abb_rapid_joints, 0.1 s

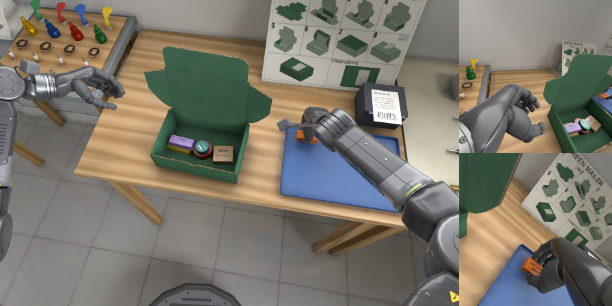R joints 96 47 -115 75 69 -38 48, 634 -343 843, 0 1 -100, 100 -8 0, 23, tips 16 28 124, 21 66 126, 4 66 125, -13 65 122, -27 63 109. L joints 59 22 -17 61 71 -75 11, 651 167 967, -14 -71 -69, -98 20 0, 30, tips 15 -24 124, 21 -69 125, 4 -69 125, -12 -70 122, -27 -71 109. Torso joints 269. Base. Camera 213 -151 1528, 46 3 -89, 4 -100 -1
T_ROB_R: MoveAbsJ [96.2,47.4,-115.4,74.8,69.4,-38.3,48.4], vmax, fine, tool0;
T_ROB_R: g_MoveTo 22.6;
T_ROB_R: Set_thumb [15.9,28.1,124.4];
T_ROB_R: Set_index [20.9,65.8,125.7];
T_ROB_R: Set_middle [3.7,65.6,125.2];
T_ROB_R: Set_ring [-12.9,64.7,121.7];
T_ROB_R: Set_little [-27.1,62.5,109.5];
T_ROB_L: MoveAbsJ [59.1,22.2,-16.5,61.4,71.2,-75.2,11.4], vmax, fine, tool0;
T_ROB_L: g_MoveTo 29.6;
T_ROB_L: Set_thumb [15.0,-24.4,124.0];
T_ROB_L: Set_index [21.1,-69.4,125.4];
T_ROB_L: Set_middle [4.5,-68.7,125.0];
T_ROB_L: Set_ring [-12.5,-69.5,121.5];
T_ROB_L: Set_little [-27.4,-71.4,109.0];
Set_torso [269.5];
Set_base [0.0,0.0,0.0];

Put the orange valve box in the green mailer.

T_ROB_R: MoveAbsJ [100.8,49.4,-115.7,80.2,69.6,-42.4,49.7], vmax, fine, tool0;
T_ROB_R: g_MoveTo 8.0;
T_ROB_R: Set_thumb [16.6,45.9,118.8];
T_ROB_R: Set_index [20.2,54.7,122.5];
T_ROB_R: Set_middle [3.9,61.0,123.8];
T_ROB_R: Set_ring [-12.6,62.2,121.1];
T_ROB_R: Set_little [-27.1,62.4,109.5];
T_ROB_L: MoveAbsJ [59.0,22.2,-16.5,61.5,71.2,-75.2,11.4], vmax, fine, tool0;
T_ROB_L: Set_index [21.1,-69.9,124.8];
T_ROB_L: Set_middle [4.5,-68.5,125.1];
T_ROB_L: Set_ring [-12.5,-69.7,121.6];
T_ROB_L: Set_little [-27.5,-71.5,109.0];
Set_base [0.1,0.0,0.0];
